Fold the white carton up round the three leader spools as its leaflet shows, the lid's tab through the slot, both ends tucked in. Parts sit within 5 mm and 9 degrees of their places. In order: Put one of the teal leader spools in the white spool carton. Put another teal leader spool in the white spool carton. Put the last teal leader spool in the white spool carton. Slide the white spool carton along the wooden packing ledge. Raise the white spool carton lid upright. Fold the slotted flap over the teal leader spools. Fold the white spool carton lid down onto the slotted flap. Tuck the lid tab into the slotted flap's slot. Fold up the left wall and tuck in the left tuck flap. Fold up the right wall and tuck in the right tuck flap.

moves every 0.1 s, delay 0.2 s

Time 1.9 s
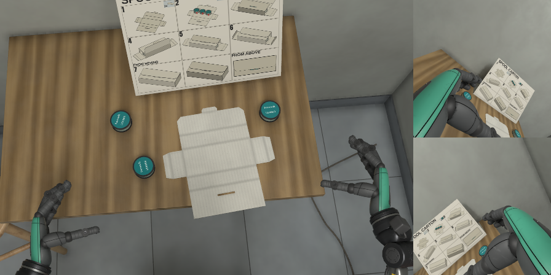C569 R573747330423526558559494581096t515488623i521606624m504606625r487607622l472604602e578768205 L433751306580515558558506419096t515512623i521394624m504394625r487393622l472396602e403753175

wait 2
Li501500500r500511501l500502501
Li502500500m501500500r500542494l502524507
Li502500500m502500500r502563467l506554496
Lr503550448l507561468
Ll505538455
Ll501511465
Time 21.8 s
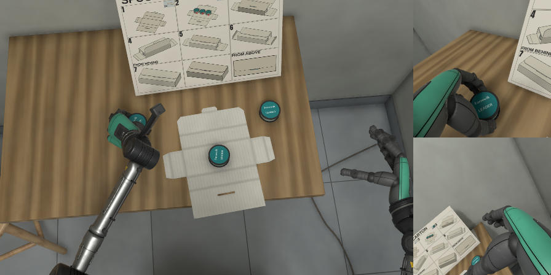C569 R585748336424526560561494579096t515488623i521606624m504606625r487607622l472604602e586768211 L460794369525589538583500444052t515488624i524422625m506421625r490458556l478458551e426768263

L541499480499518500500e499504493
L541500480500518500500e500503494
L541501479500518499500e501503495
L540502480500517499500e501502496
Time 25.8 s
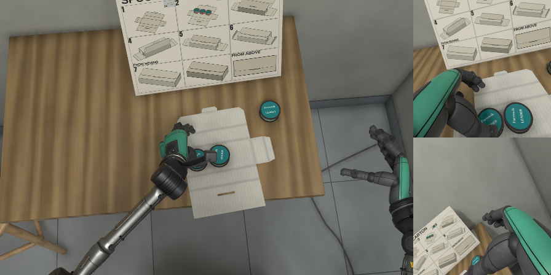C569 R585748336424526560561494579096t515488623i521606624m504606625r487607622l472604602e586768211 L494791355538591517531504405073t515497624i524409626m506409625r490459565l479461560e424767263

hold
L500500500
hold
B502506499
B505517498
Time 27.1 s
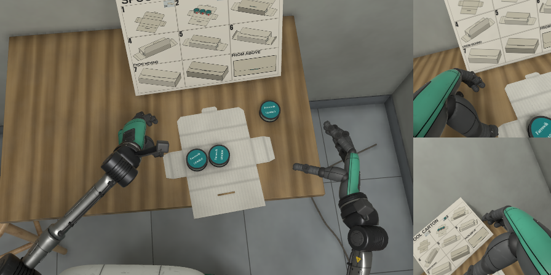C569 R553748340426526562563494578096t515488623i521606624m504606625r487607622l472604602e548768215 L463790361538591516527505404073t515497624i524409626m506409625r490459566l479461560e387766272

B514551495
B511542495
B508531497
B505519498
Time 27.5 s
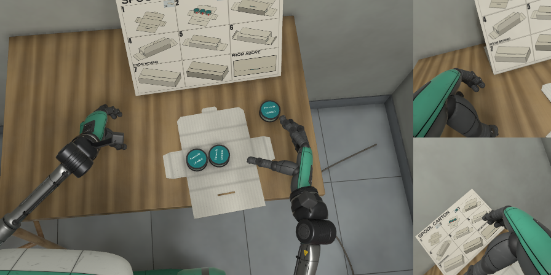C569 R530747343427526563564494577096t515488623i521606624m504606625r487607622l472604602e526768218 L441790366539591515525505403073t515497624i524409626m506409625r490459566l479461560e365766277

hold
hold
hold
hold
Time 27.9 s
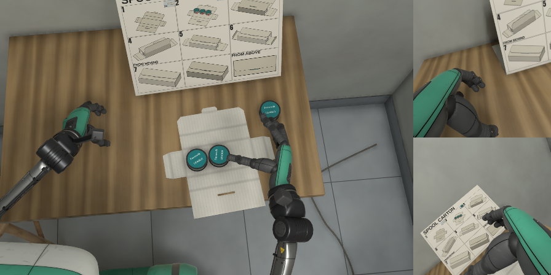C569 R524747344427526564565494576096t515488623i521606624m504606625r487607622l472604602e521768218 L435790367539591515525505403073t515497624i524409626m506409625r490459566l479461560e361766279

hold
hold
hold
hold
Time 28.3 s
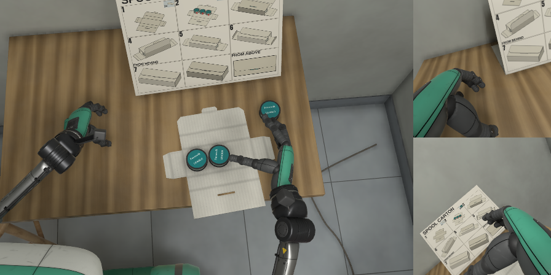C569 R525748344427526564565494576096t515488623i521606624m504606625r487607622l472604602e521768218 L435790367539591515525505403073t515497624i524409626m506409625r490459566l479461560e361766279

hold
Rr500497501
Ri501500500m501500500r500476499l501488505
Ri502500500m502500500r501442481l504457504
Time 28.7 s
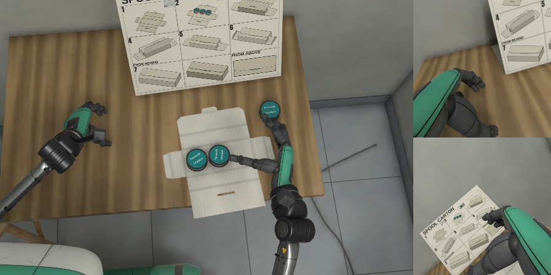C569 R525748344427526564565494576096t515488623i521606624m504606625r487607622l472604602e521768218 L435790367539591515525505403073t515497624i524409626m506409625r490459566l479461560e361766279

Ri502500500r502441455l507438480
Rr502463451l505451456
Rr502490468l503479457
Rr501499489l500499476
